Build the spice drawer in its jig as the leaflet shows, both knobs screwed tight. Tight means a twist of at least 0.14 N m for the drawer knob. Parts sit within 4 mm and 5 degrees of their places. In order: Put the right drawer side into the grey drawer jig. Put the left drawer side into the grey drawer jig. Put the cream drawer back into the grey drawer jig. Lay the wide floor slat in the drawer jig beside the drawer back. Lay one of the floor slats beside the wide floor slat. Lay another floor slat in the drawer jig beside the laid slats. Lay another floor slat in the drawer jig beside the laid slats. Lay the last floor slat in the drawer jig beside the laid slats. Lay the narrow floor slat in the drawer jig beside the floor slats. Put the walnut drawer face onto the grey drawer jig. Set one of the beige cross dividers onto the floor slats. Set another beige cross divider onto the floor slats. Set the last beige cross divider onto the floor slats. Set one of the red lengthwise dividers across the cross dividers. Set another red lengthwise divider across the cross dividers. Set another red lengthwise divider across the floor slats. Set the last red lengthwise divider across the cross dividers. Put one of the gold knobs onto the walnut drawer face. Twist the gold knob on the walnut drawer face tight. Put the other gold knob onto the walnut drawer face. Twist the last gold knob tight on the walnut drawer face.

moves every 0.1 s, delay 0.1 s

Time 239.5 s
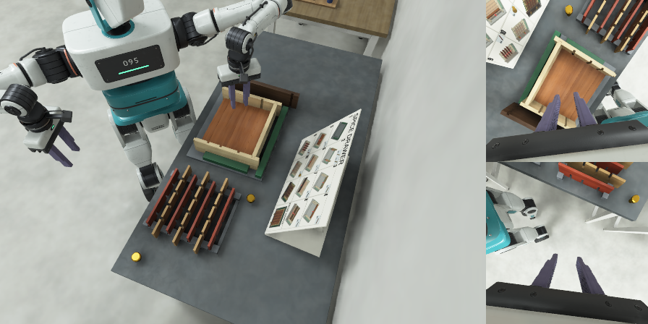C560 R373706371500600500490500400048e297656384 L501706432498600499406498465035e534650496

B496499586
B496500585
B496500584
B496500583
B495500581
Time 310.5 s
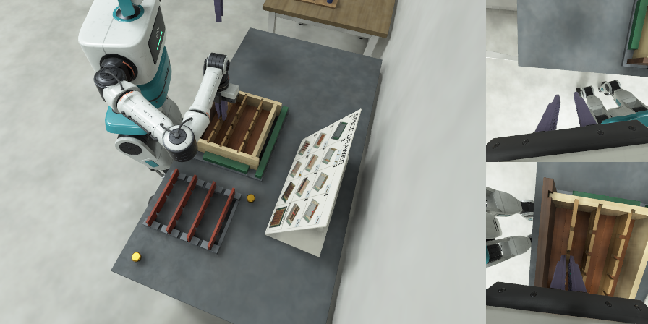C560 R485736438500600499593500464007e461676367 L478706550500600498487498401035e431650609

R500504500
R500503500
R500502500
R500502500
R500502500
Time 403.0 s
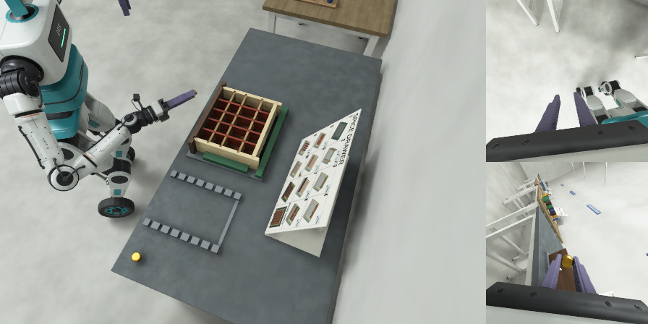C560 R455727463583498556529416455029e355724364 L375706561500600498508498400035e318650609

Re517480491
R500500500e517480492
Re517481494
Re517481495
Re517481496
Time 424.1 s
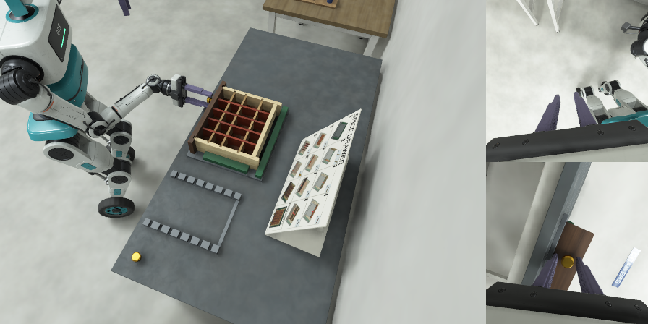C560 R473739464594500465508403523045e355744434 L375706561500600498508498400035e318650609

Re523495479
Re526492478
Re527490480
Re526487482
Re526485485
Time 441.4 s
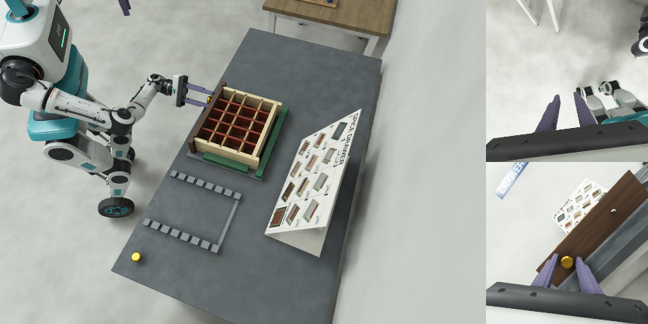C560 R473739462594500465481583448042e395716417 L375706561500600498508498400035e318650609

hold
R500500499500500500497
hold
R500500500500500500497
hold
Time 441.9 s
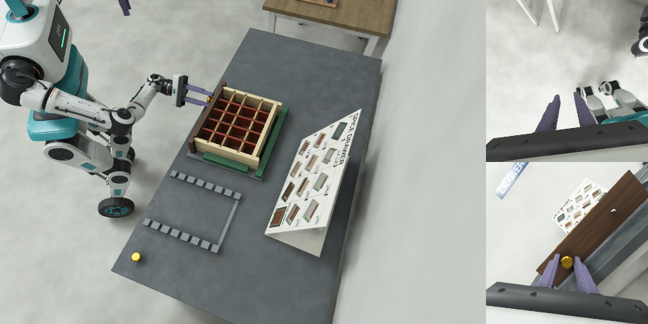C560 R473739462594500465481583448036e395716417 L375706561500600498508498400035e318650609

R500500500500500500497
hold
R500500500500500500497
hold
R500500500500500500497
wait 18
R500500500505500499500
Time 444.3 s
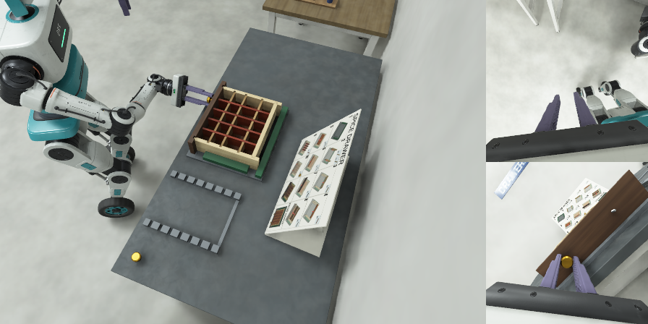C560 R473739462594500465481583448029e395716417 L375706561500600498508498400035e318650609

R500500500518500493500
R500500500531500488500
R500500500537500486500
R500500500537500486500
R500500500537500486500
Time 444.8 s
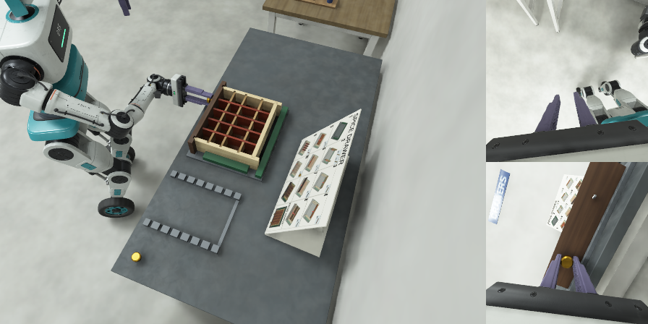C560 R473740462594500465494599485029e392720416 L375706561500600498508498400035e318650609

R500500500537500486500
R500500500537500486500
R500500500537500486500
R500500500537500486500
R500500500537500486500
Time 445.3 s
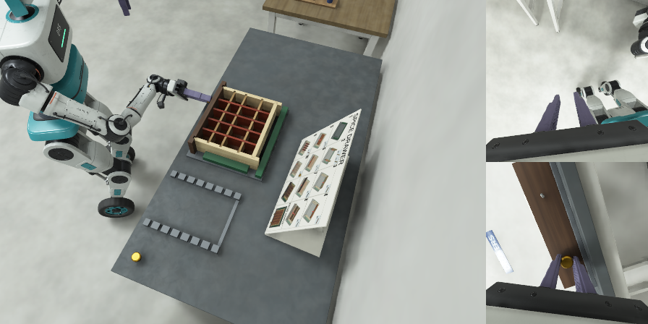C560 R473740463594500465519583552029e386726416 L375706561500600498508498400035e318650609

R500500500537500486500
R500500500537500486500
R500500500537500486500
R500500500536500486500
R500500500536500486500
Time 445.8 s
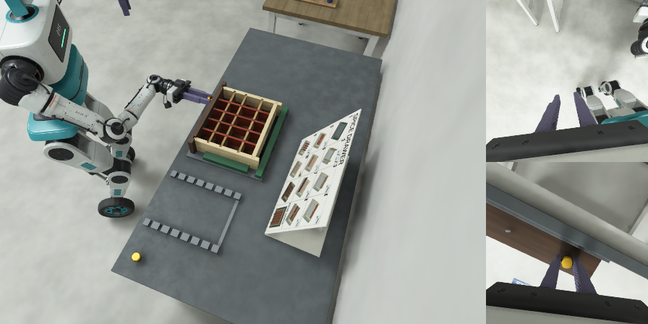C560 R473740463594500465534523591029e381731418 L375706561500600498508498400035e318650609

R500500500537500486500
R500500500537500486500
R500500500537500486500
R500500500537500486500
R500500500537500486500
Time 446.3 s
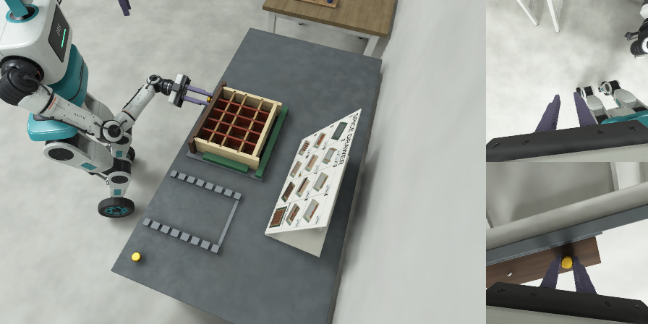C560 R474739464594500465530451582029e376735420 L375706561500600498508498400035e318650609

R500500500532500488500
R500500500518500493500
R500500500506500498500
hold
hold
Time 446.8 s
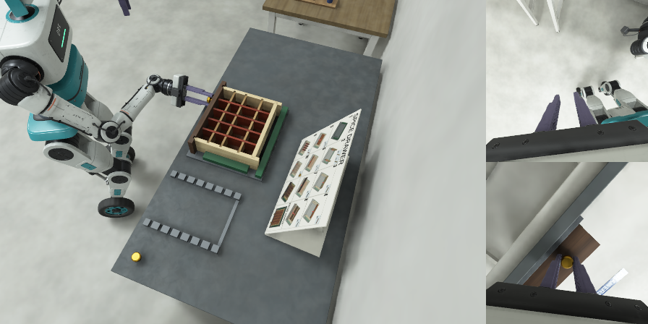C560 R474739464594500465519417552029e373737421 L375706561500600498508498400035e318650609

R500500500500500500516
hold
hold
hold
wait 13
R500500500496500501500
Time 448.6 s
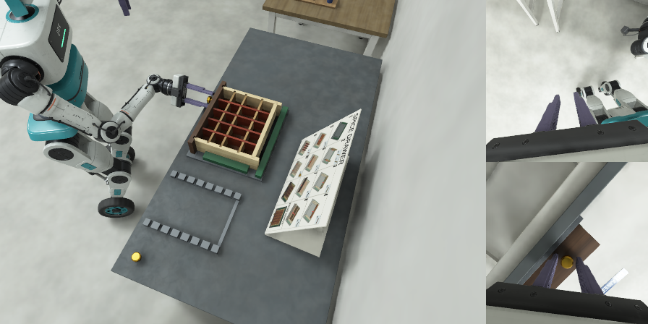C560 R474739464594500465519417552045e373737421 L375706561500600498508498400035e318650609

R500500500486500505500
R500500500476500509500
R500500500472500511500
R500500500471500511500
R500500500471500511500
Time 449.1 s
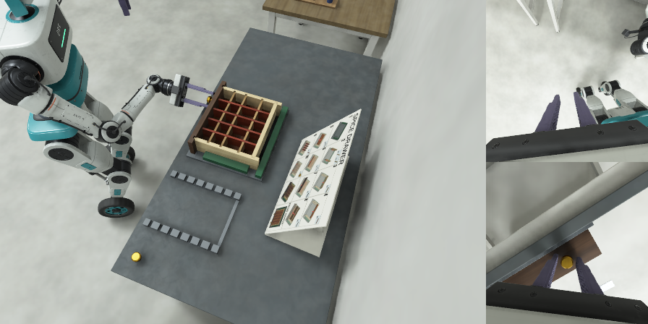C560 R474739464594499465527439574045e374736420 L375706561500600498508498400035e318650609

R500500500471500511500
R500499499472500511500
R500500499472501511500
R500500500471500511500
R500500501471500511500
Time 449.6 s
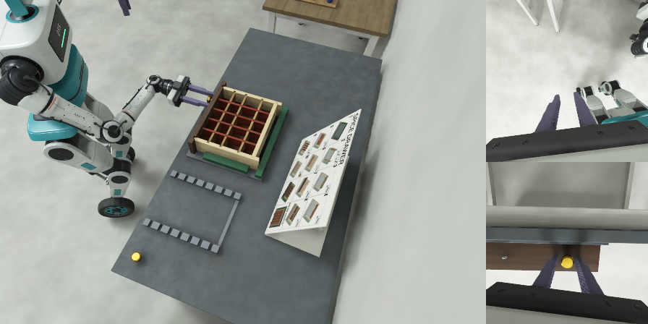C560 R473740463594500465535493593045e376735419 L375706561500600498508498400035e318650609

R500500500472500511500
R500500500472500511500
R500500500471500511500
R500500500471500511500
R501500500472500511500
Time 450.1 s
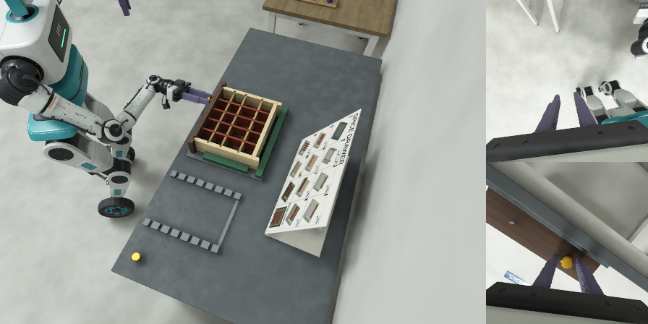C560 R473740463594500466530549582045e379733418 L375706561500600498508498400035e318650609

R500500500472500511500
R500500500472500510500
R500500501471500511500
R500500500471501511500
R500500500472500511500
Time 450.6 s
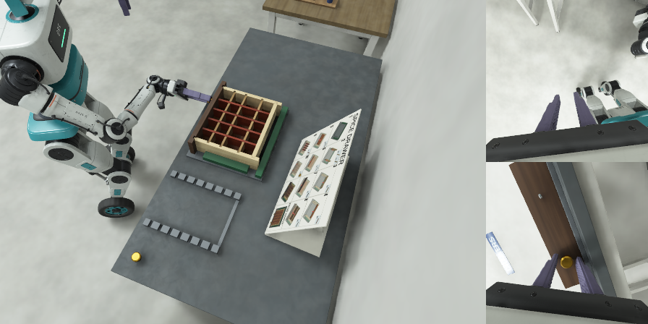C560 R473740463594500466514591538045e383730417 L375706561500600498508498400035e318650609

R501500500472500511500
R500500500471500511500
R500500500471500511500
R500500500472500511500
R500500500472500511500
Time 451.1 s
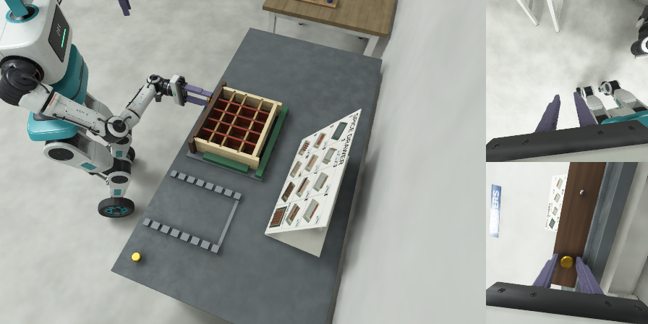C560 R473740462594500466496599490045e385727416 L375706561500600498508498400035e318650609

R500499500472500510500
R500500500475500509500
R500500500486500506500
R500500500496500502500
hold
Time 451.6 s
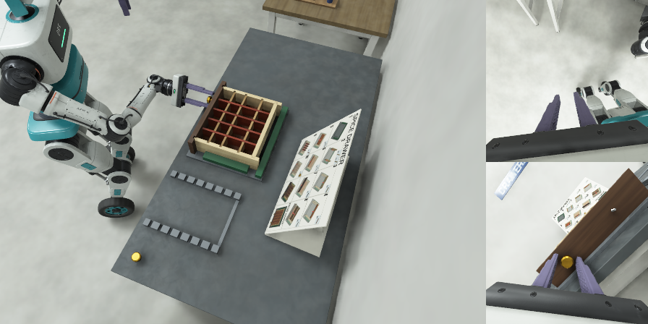C560 R473739462594500466481583448045e388724416 L375706561500600498508498400035e318650609

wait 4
R500500500500500500497
hold
hold
hold
R500500500500500500497
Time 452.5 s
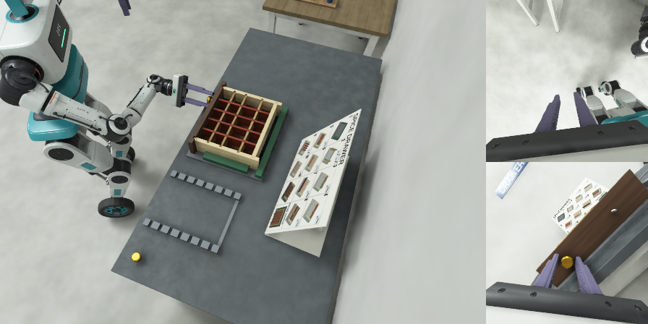C560 R473739462594500466481583448042e388724416 L375706561500600498508498400035e318650609

hold
R500500500500500500497
hold
R500500500500500500497
hold
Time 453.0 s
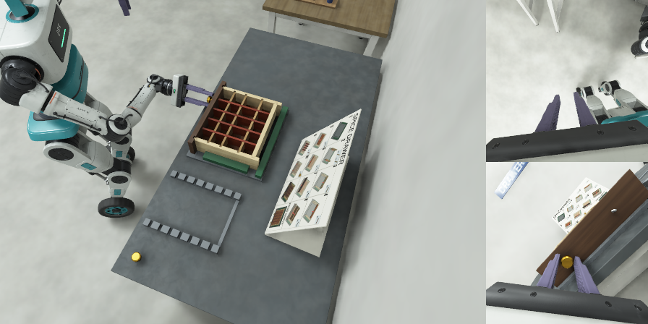C560 R473739462594500466481583448033e388724416 L375706561500600498508498400035e318650609

R500500500500500500497
hold
R500500500500500500497
hold
R500500500500500500497
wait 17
R500500500505500498500
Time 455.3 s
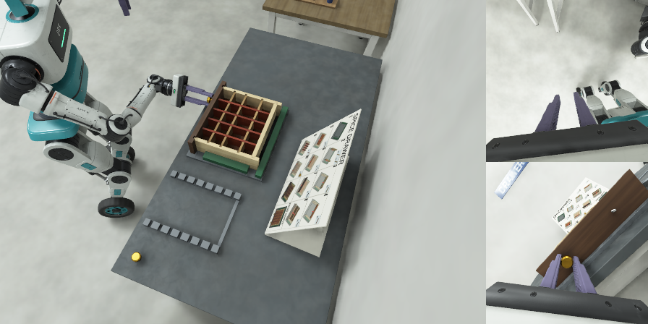C560 R473739462594500466481583448029e388725416 L375706561500600498508498400035e318650609

R500500500518500493500
R500500500531500488500
R500500500536500486500
R500500500537500486500
R500500500537500486500
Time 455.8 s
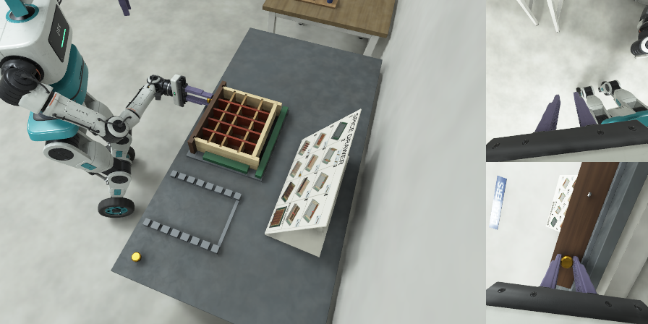C560 R473740462594500465497600491029e385728416 L375706561500600498508498400035e318650609

R500500500537500486500
R500500500537500486500
R500500500537500486500
R500500500537500486500
R500500500537500486500
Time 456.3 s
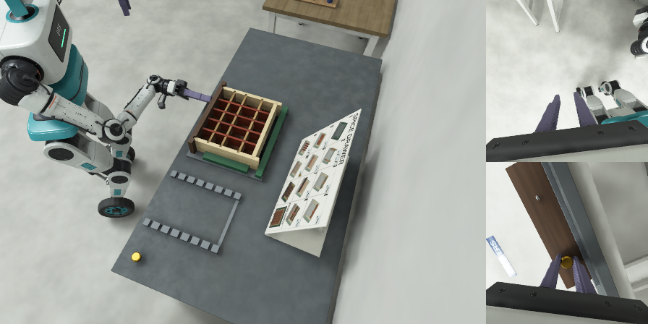C560 R473740463594500465522579557029e379732418 L375706561500600498508498400035e318650609

R500500500537500486500
R500500500537500486500
R500500500537500486500
R500500500537500486500
R500500500537500486500
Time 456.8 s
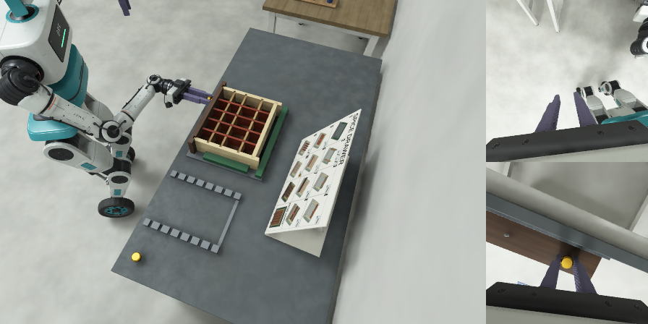C560 R473740464594499465535516592029e374736420 L375706561500600498508498400035e318650609

R500500500537500486500
R500500500537500486500
R500500500537500486500
R500500500537500486500
R500500500537500486500
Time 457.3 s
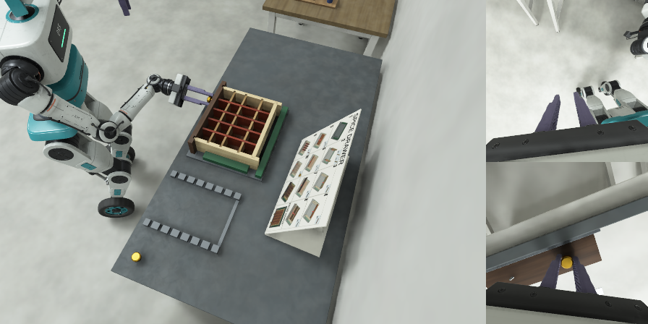C560 R474739464594500465529444578029e370739423 L375706561500600498508498400035e318650609

R500500500532500488500
R500500500518500493500
hold
hold
R500500500500500500516
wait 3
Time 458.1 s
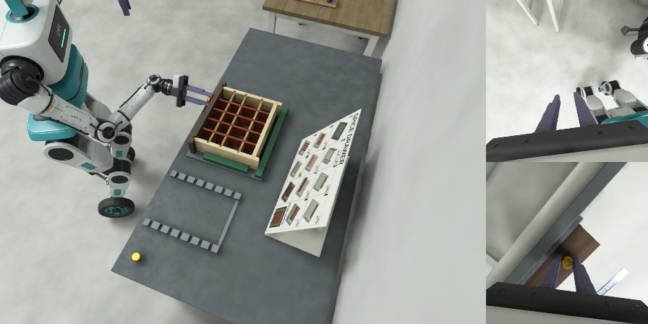C560 R474739464594500465519417552029e367740425 L375706561500600498508498400035e318650609

hold
hold
hold
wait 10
R500500500496500501500
R500500500486500505500
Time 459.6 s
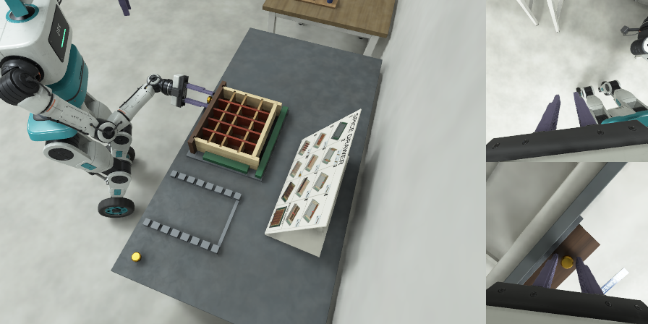C560 R474739464594500465520417552045e367740425 L375706561500600498508498400035e318650609

R500500500476500509500
R500500500472500511500
R500500500471500511500
R500499500471500511500
R500499499471500511500
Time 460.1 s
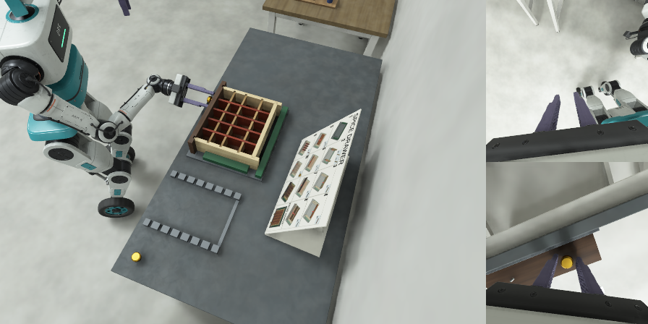C560 R474740464594499465531454583045e369739424 L375706561500600498508498400035e318650609

R500500500472500511500
R500500500472500511500
R500500500471501511500
R500500500471500511500
R500500501472500511500
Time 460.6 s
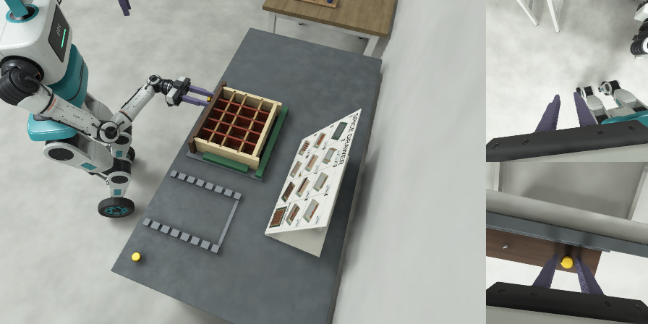C560 R473740464594499465535510593045e371738422 L375706561500600498508498400035e318650609

R501500500472500511500
R501500500471500511500
R500500500471500511500
R500500500472500511500
R500500500472500511500
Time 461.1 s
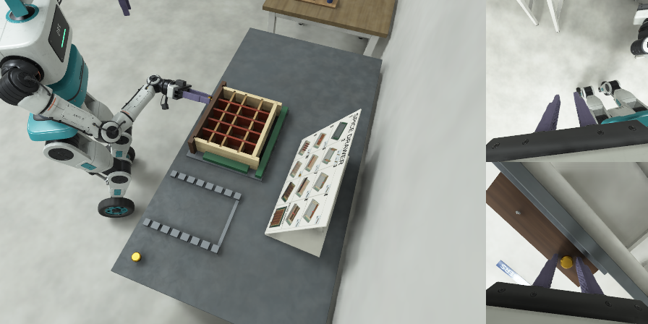C560 R473740463594500466527563573045e373737421 L375706561500600498508498400035e318650609

R500500500472500511500
R500500500471500510500
R500500500471500510500
R500501499472500511500
R500500500472500511500
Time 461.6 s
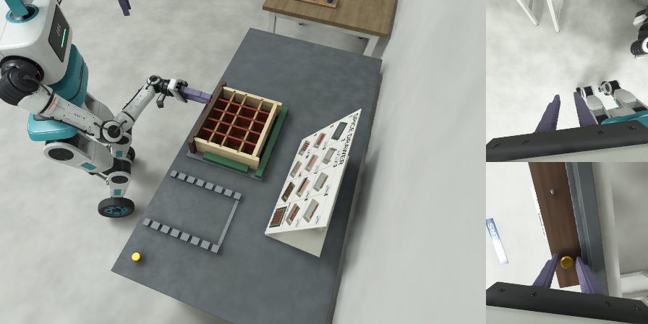C560 R473740462594500466509597523045e376735419 L375706561500600498508498400035e318650609

R500499500471500511500
R500500500471500511500
R500500500472500511500
R500500500472500511500
R500499501471500511500
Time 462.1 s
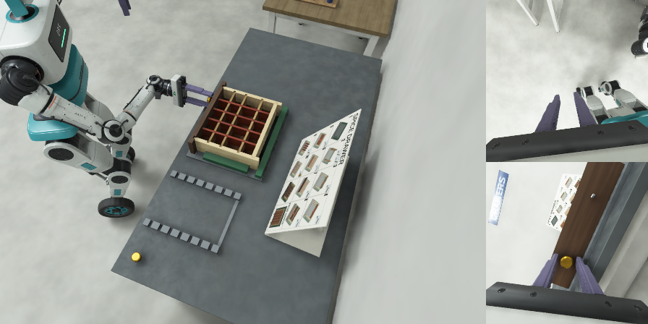C560 R473740462594500466490596475045e379733418 L375706561500600498508498400035e318650609

R500500501475500509500
R500500500486500505500
hold
R500500500
hold
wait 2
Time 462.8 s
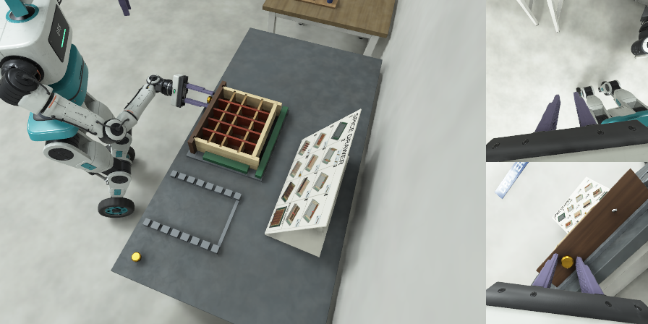C560 R473739462594500466481583448045e381731417 L375706561500600498508498400035e318650609

hold
R500500500500500500497
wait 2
R500500500500500500497
hold
R500500500500500500497
hold
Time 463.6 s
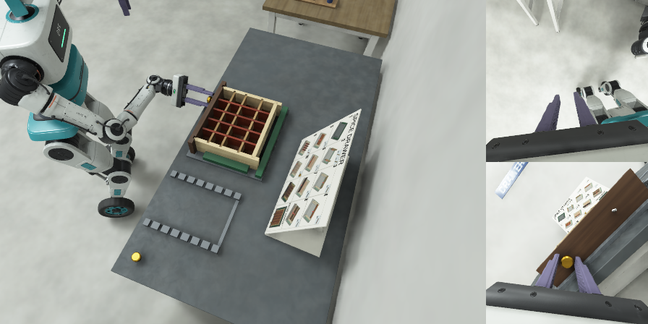C560 R473739462594500466481583448039e381731417 L375706561500600498508498400035e318650609

R500500500500500500497
hold
R500500500500500500497
hold
R500500500500500500497
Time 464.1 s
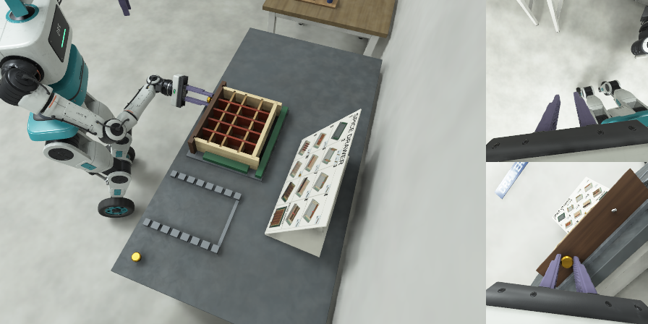C560 R473739462594500466481583448031e381731417 L375706561500600498508498400035e318650609

hold
R500500500500500500497
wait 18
R500500500505500498500
R500500500519500493500
R500500500531500488500
R500500500536500486500
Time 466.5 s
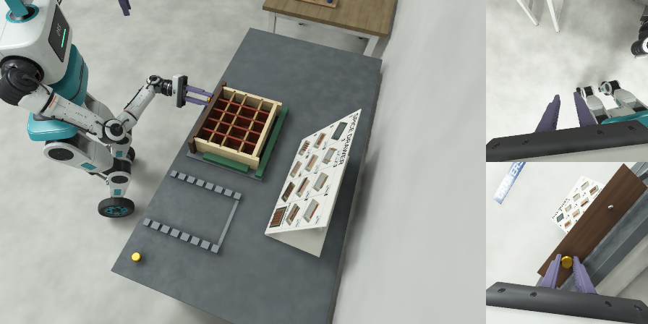C560 R473740462594500466485590459029e380732417 L375706561500600498508498400035e318650609

R500500500537500486500
R500500500537500487500
R500500500537500487500
R500500500537500486500
R500500500537500486500
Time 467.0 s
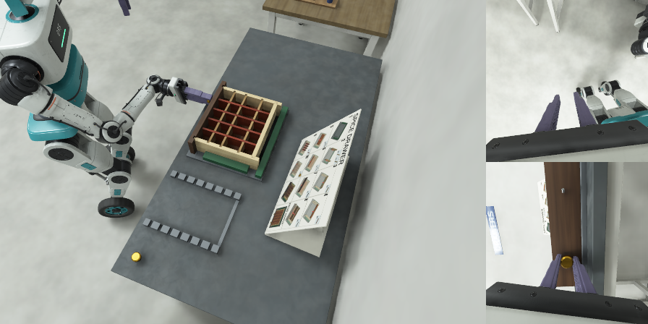C560 R473740462594500466510596526029e375736419 L375706561500600498508498400035e318650609

R500500500537500486500
R500500500537500486500
R500500500537500486500
R500500500537500486500
R500500500537500486500
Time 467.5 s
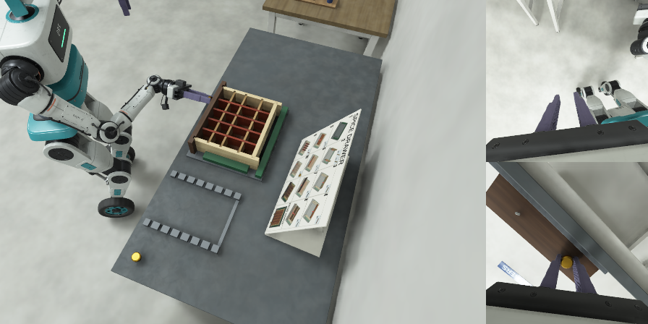C560 R473740463594499465530551580029e371738422 L375706561500600498508498400035e318650609

R500500500537500486500
R500500500537500486500
R500500500537500486500
R500500500537499486500
R500500500537499486500
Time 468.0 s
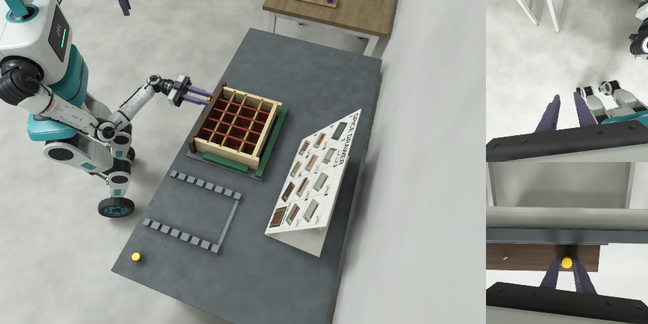C560 R474740464593499464535479591029e367740425 L375706561500600498508498400035e318650609

R500500500537500486500
R500500500537500486500
R500500500532500488500
R500500500518500493500
R500500500506500498500
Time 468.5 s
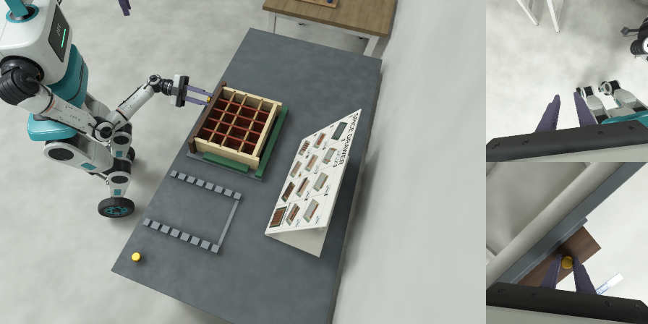C560 R474739464593500464521420556029e364742428 L375706561500600498508498400035e318650609

hold
hold
R500500500500500500516
hold
hold
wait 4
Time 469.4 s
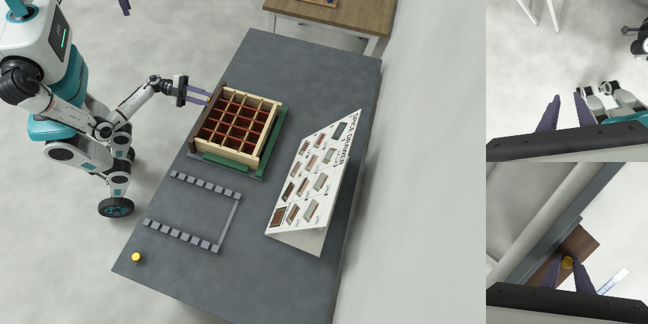C560 R474739464593500465519416551029e363742428 L375706561500600498508498400035e318650609

hold
hold
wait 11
R500500500496500501500
R500500500486500505500
R500500500476500509500
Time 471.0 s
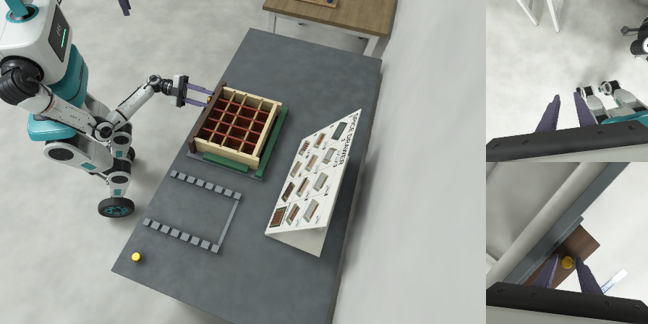C560 R474739464593499465521419556045e363742428 L375706561500600498508498400035e318650609

R500500500472500511500
R500500499471500511500
R500500499471500511500
R500500500471500511500
R500499501472500511500
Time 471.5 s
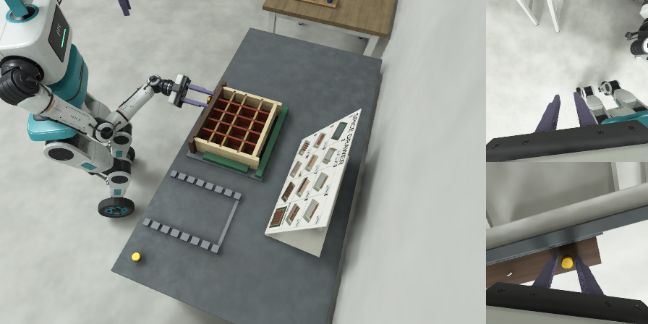C560 R474740464594499465532464588045e365741426 L375706561500600498508498400035e318650609

R500500500472500511500
R500500500471500511500
R500500500471500511500
R501499500472501511500
R501500500472501511500
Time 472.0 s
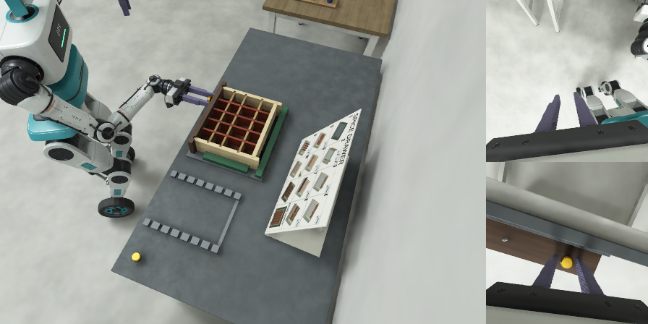C560 R474740463594499465534527590045e367740425 L375706561500600498508498400035e318650609

R500500501471500511500
R499501500471500511500
R500500500472500511500
R500500500472500511500
R500500500472500511500
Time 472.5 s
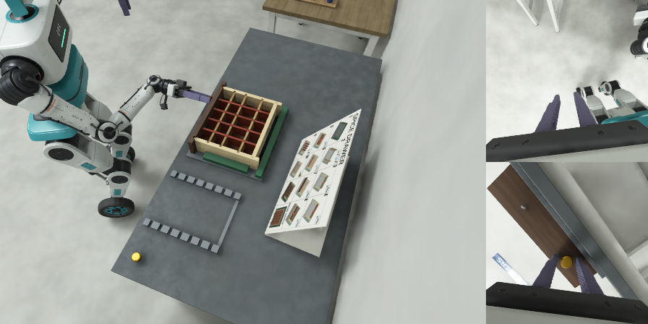C560 R473740463594500465524571566045e369739424 L375706561500600498508498400035e318650609

R500500499471500511500
R500500500471500511500
R500500500472500511500
R500499500472500511500
R500499500471500511500
